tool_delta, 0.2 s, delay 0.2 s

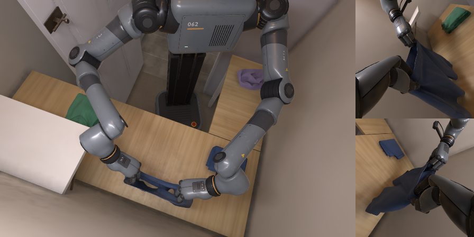R -123 757 43, -16 93 -34, 95 4 -32, 0, tips 16 46 120, 24 57 125, 6 56 124, -13 49 120. L 83 761 -29, -20 92 -34, 98 20 -4, 0, tips 15 -39 124, 24 -49 125, 6 -50 125, -13 -47 120. Base. Camera 1887, 8 94 33, 100 -8 0

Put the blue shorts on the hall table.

R544501527500494500500t505523487i498480491m500491496r501498499 L542518526502495500500t505469486i498518492m500510494r500503499 B500500500
